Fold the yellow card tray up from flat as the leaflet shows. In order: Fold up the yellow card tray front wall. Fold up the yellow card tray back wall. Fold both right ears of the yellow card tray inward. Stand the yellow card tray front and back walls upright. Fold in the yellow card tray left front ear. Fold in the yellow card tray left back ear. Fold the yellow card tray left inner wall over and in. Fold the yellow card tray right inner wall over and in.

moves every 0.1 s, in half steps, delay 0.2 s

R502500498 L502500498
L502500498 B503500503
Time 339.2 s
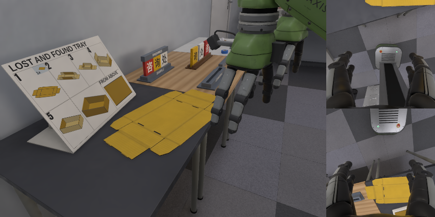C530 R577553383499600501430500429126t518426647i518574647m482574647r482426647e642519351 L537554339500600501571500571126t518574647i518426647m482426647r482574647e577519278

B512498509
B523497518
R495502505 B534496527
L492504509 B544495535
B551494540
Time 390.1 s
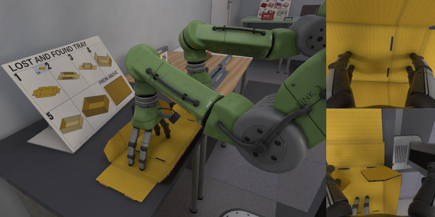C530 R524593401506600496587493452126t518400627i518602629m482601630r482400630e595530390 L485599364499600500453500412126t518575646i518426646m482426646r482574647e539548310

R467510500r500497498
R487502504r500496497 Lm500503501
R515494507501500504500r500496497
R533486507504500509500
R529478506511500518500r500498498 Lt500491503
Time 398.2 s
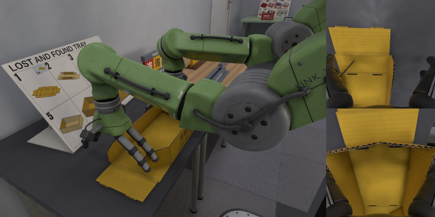C530 R503596397497600499587502451126t518398627i518601629m482604627r482397628e581533391 L464595353500600500412500547126t518601627i518398629m482397628r482600630e529539313

Rm500497502 L542498555
Ri500497502 L552496537
Ri500496503 L553498519
Ri500496503 L547502507
Rt501500500m500499501 L533504500
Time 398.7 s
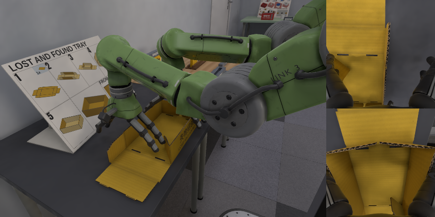C530 R503596397497600499587502451126t518398627i518604628m482601629r482398628e581533391 L472594370499600500412499547126t518601627i518398629m482398629r482600630e530539318

L516502499
Rt500501500m500500501
Rt500501500m500499501 L500502498m500494495
L467502491m500492494
L428500482m500491493
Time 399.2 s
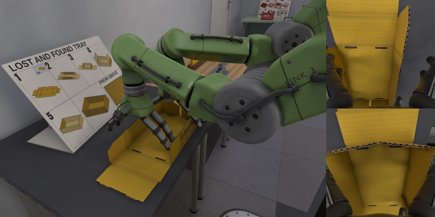C530 R503596397497600499588502452126t519398627i518602629m482603628r482398628e581533391 L477594370499600500412499547126t518601627i518398629m482403633r482600630e533539316

Rr500504503 L422498454m500494495
Rm500497502 L444500424m500500499
Ri500499500 L492500398m500503502
Rt499499499m500497502 L537502387
L576504407
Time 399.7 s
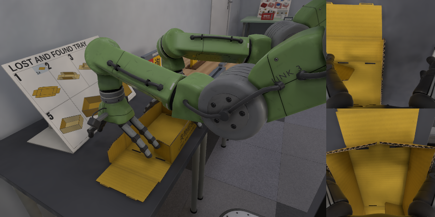C530 R503596397497600499588502452126t519400627i518602629m482603628r482398629e581533391 L463595360500600501412500547126t518601627i518398629m482394626r482600630e527538316

Ri500502499r500503503 L596504440
Ri500503498 L593502465
Rt500498499i500503498m500500501 L583500484
R508518500501500496500m500501500 L575500505
L568500526r500503498
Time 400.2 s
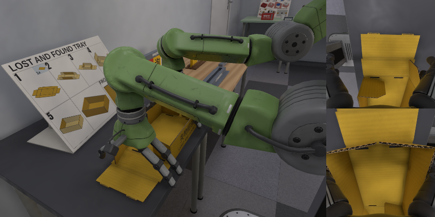C530 R503596397497600499588502452126t518400627i518602628m482601630r482396627e581533391 L484595339499600501412498547126t518601627i518398629m482398629r482600630e552540299

R508518500t500499499m500497503r500506505 L556500544
Rm500495504 L542502557r500503498
Rt501500499i500499501 L520502565
Rm500494504r500506505 L499502565
Rm500496503 L484500558r500499501
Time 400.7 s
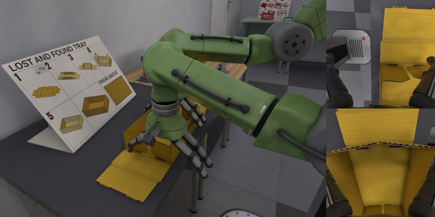C530 R503596397497600499587502452126t518399627i518604628m482605626r482397628e581533391 L498595347499600500411499546126t518601627i518398629m482398629r482604627e555540295

Rt500498498i500498501 L474500548
Ri500498502r500507505 L478500530r500499500
L487500514
Rm500499501
Rt500497498i500498502 L498500498r500505496
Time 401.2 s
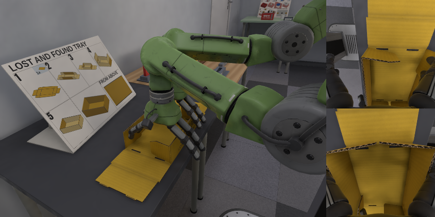C530 R503596397497600499587502451126t519400627i518602629m482601629r482397628e581533391 L495595360500600500411500546126t518601627i518398629m482398629r482600631e546541304

Ri500497502 L515492468r500507495
Rt500497497r500504503 L529482435r500507494
Ri500496503 L521470425
Rr500503503 L500458437r500501499
L480452478r500499500
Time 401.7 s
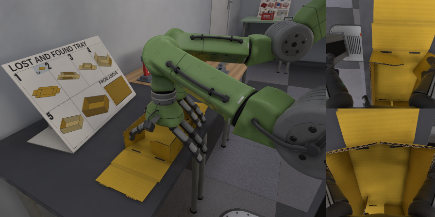C530 R503596397497600499587502451126t519399627i518602629m482602628r482399630e581533391 L497593354500600501412499547126t518601627i518398629m482398629r482603628e551541299

Rr500503503 L472452517
Rt499496496 L479468522
Ri500499500 L492488511
Ri500501500r500506505 Lr500503498
hold
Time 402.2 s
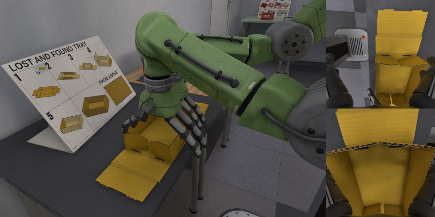C530 R503596397497600499587502451126t519400628i518601629m482602628r482396627e581533391 L494582350499600501412499547126t518601627i518398629m482398629r482599631e550536299

Rt500495495i500501499
Rr500506505 Lt500497503i500503502m500503502r500498502
Ri500497502m500498501r500506505 Lt500489510i500511509m500511509r500489509
Rt501494494r500507505 Lt500480515i500521514m500521514r500479514
Rm500499501 Lt500476516i500524515m500524515r500475515
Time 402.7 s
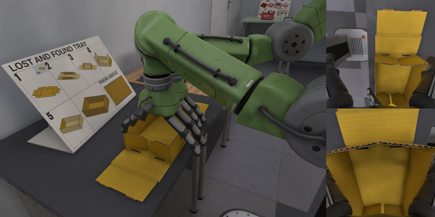C530 R503596397497600499587502451126t518400628i518602629m482602629r482397628e581533391 L494582350500600500412499547126t518599629i518400630m482400630r482601630e550536300

Lm500519511
Rt500494494r500505504 Li500510505
Ri500501500m500499501
Ri500501499 Lt500500501i500502501r500498501
Rt500493494r500504504 L498500500500498500500t500498500i500504501m500503500r500496501
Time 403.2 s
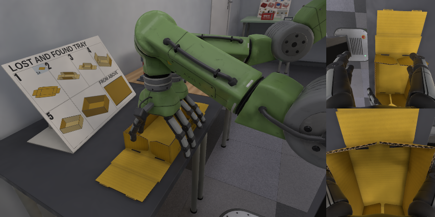C530 R503596397497600499587502451126t519400628i518601629m482603628r482399629e581533391 L494582350500600500412499547126t518574646i518425646m482425646r482575646e550536300

R506512501501496496500 L491500494500486500500t500493500i500509501m500508500r500491501
R500504502501494496500t500494493r500505504 L484498489498472498500t500489499i500512500m500512499r500487500
R499498504501494496500m500497502 L475496483498458498500t500489500i500511500m500511500r500489500
R500494502 L467496479498448498500t500491500i500510500m500511500r500489500
R502494498t500497498 L466498477499444496500t500494500i500511500m500512500r500489500
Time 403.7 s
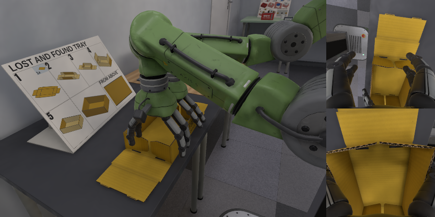C530 R502596398498600499588502453126t519399627i518601629m482603628r482397628e580533391 L491582348501600500406501533113t518565647i518436647m482436647r482564647e549537300

Rt500498499 L466500477501444496500t500495500i500511500m500511500r500489500
Rt500499500m500501500r500502502 L466500477500442498500t500495500i500510500m500511500r500489500
Rm500502499r500501501 L466500477498442498500t500493500i500511498m500511496r500489496
R502506500r500500501 L466500477500444498500t500492500i500511493m500511492r500489492
R500512500r500500501 L465500479500444498500t500491500i500512489m500512487r500488487
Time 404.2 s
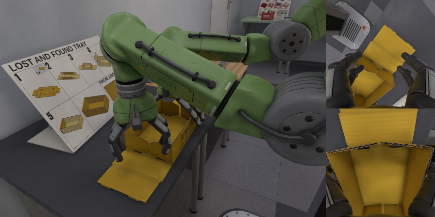C530 R502595398499600499589501454126t519399627i518601630m482602629r482401631e580532391 L482581342504600501402504480088t518554647i518451647m482452647r482548647e545538304

R502516498r500500501 L465502479501444496500t500491497i500512486m500511487r500488487
R504520499i500502499r500502502 L466506477500444498500t500491493i500506491m500504493r500496493
R504522499m500497502r500504503 L467516479502444498500t500491490i500503494m500504496r500496496
R504522499 L469524484502442498500t500490487i500502497
Ri500498502m500496503r500506504 L474530487502442498500t500488494i500506498m500507497r500493497
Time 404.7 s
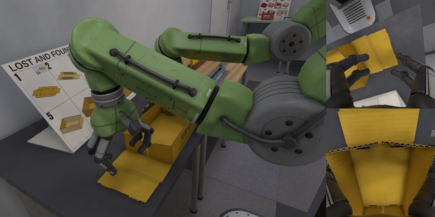C530 R502596397499600499589501454126t519399627i518604627m482604627r482395627e579533391 L473583336505600505426507433056t518540642i518468632m482468632r482532632e538540306

Ri500496503 L482532490502444498500t500502501i500501499m500500499r500500499
Rr500505503 L487530493502452500500t500502500m500499500r500501500
Ri500496504 L493526496502462500500t500500496m500498501r500502501
Ri500497502r500501501 L496516499502478500500t500495496i500504499m500504499r500496499
L498506500t500490497i500515495m500515494r500485494
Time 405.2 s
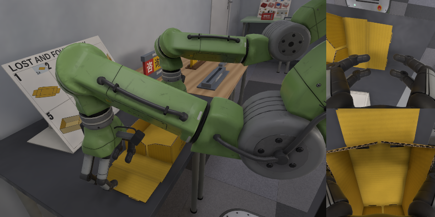C530 R502596397499600498589500454126t519399627i518603628m482602628r482401630e579533391 L467591333503599510470510405047t518533634i518470630m482470630r482530630e537546306

Rr500499500 Lt500500499i500500501m500501500r500499500
Ri500497502 Lt500501499m500496502r500505502
Rr500501501 Lm500491503
Ri500499501 Lr500505501
Rm500499501r500503502 L500506500i500498500
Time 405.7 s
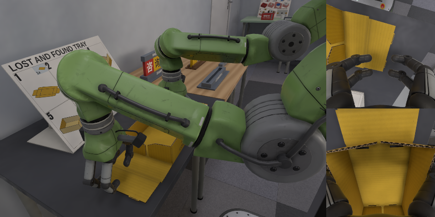C530 R502596397499600498589500454126t519399627i518601630m482602629r482397628e579533391 L467592333503599510473511404042t518530631i518472631m482472630r482528631e537547305

L502520498498498500500
Rt500501500i500499501r500503502 L505534497498496500500
L507538495500496500500
L507536495
L504528499
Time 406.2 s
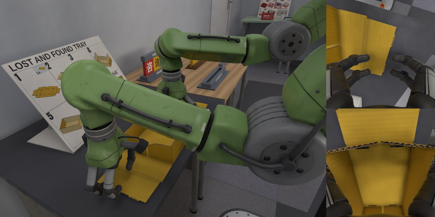C530 R502596397499600498589500454126t519399627i518603628m482603628r482399629e579533391 L468597332503600509475510404044t518530631i518470631m482470630r482530631e538547305

Rt500499500r500500501 L501520504
Rm500497503r500499500 L501516506
L503512507
Rr500504503
Rt500501500m500495504r500505504
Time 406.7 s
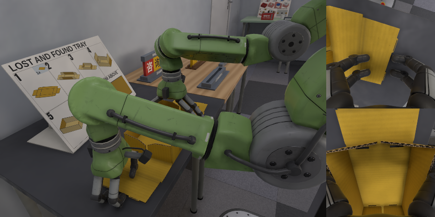C530 R502596397499600498589500454126t519398627i518603628m482604627r482395626e579533391 L469603332502600510475510404044t518530630i518470631m482470630r482530630e540549304

Ri500497502r500505504
Rm500494504 Lt500501501
Rm500495504r500503503 Lr500501501
L503506507
Rr500504503 L504508511
Rm500497502 L506506511
Ri500501500m500497502r500506504 L508506512
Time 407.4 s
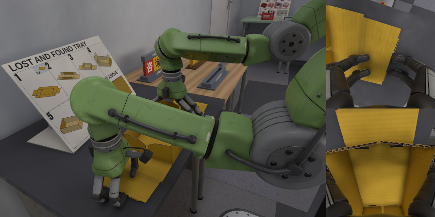C530 R502596397499600498589500454126t519400627i518601629m482601629r482396627e579533391 L469603333502600509475509404044t518530630i518470631m482470630r482530630e540549304

Rt499499499 L508508512t500501502
L508508510t500496500i500504499m500504499r500496499
Rm500498502 Lt500494499i500506498m500506498r500494498
Rt500499500i500496504r500501501 L507506505503498496500t500493499
Rt501499499i500495504m500498501 L507500505504498493500t500494500i500497501m500497501r500502501
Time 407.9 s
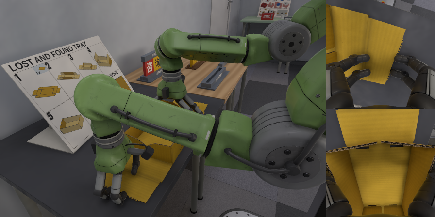C530 R502596397499600498589500455126t518400628i518605626m482601629r482400630e579533391 L470603335502600509475509404049t518535631i518470631m482471630r482530631e540549305

Ri500494505m500497503r500500501 L507496507503498486500t500493500
Ri500493506r500501501 L505494507500498478500
Ri500495504r500502501 L501492506500498469500t500491498
L501490506501496465500t500493499i500501500m500500501r500499500
Rt500498499i500495504m500495504r500503502 L500490508501496464500i500504499m500504499r500496499
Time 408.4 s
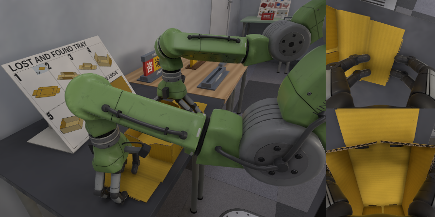C530 R502596397499600498589500455126t519400627i518603628m482604627r482396627e579533391 L470602335511599509476512404049t518536632i518471631m482471630r482530631e536548306

Rm500494505r500501501 L500492508501496464500t500493498i500507498m500507498r500493498
L502492509502502470500m500506498r500494498
Rm500495504 L509494508502516482500r500496499
Rm500495504r500501501 L511498506504528493500i500501500m500501500
Ri500496503m500495504 L513498505503534495500t501496500i500499501m500499501r500500499
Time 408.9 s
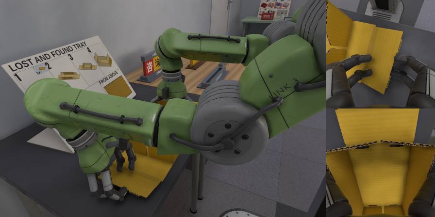C530 R502596397499600498589500455126t519399627i518602629m482603628r482398628e579533391 L471600335540591509481519404043t518534632i518476629m482475629r482526630e520541310

Rt499500500m500495504r500502502 L513498505503534496500i500497501m500497501r500501500
L513500505503534496500r500502501
L513500505503534496500t500498500i500497500m500497500
Ri500498502 L514500503505536497500r500501500
Rr500505504 L514496501508530500500t500498500
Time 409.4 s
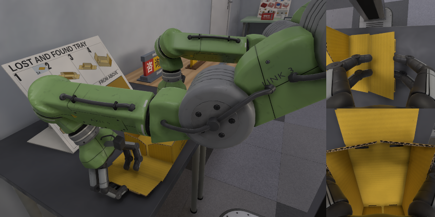C530 R502596397499600498589500455126t518398627i518601629m482602629r482396627e579533391 L473599335546589498454522414042t519533631i518475630m482474630r482527630e517536312

L512486500517514507500r500499499
Rt501500500i500497502r500505504 L510480500520502510500t500497500i500502500m500502500r500496499
Rt501501500 L508488502513498507500t500496499i500503499m500503499r500494498
Rr500504503
Li500502500m500502500r500496499
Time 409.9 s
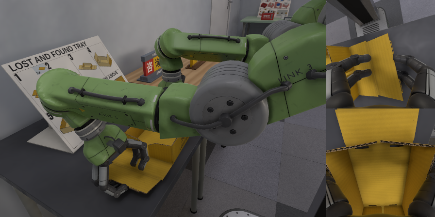C530 R502596397499600498589500455126t518398627i518602628m482602629r482397628e579533391 L476597335542591499437528428044t519533631i518473630m482473630r482530631e522535311

Ri500499501m500496503 Lt500497499i500502500m500502500r500497500
Rr500504503 Lt500497500i500501501m500501501r500499501
Rt500499499i500500501 L503486507507498504500
Ri500499501 L509466514518494510500e536496485
L514454521523488517500i500501500m500501500r500499500
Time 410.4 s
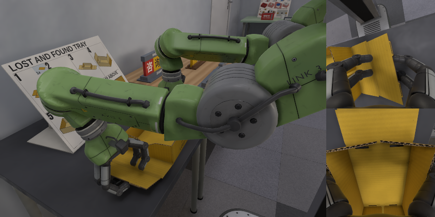C530 R502596397499600498589500455126t519400627i518602629m482602629r482398629e579533391 L476597335541591501437529428037t519529630i518477629m482476629r482524630e523536310

Rt500498499r500503502 L515456525518484520500t500499500
Rm500497503 L516462532511482518500t500502500i500493501m500494501r500505500
Rr500502502 L516464540505480517500i500493501r500506500
L517466548501478515500r500506500
Ri500497502 L520468555500480512500
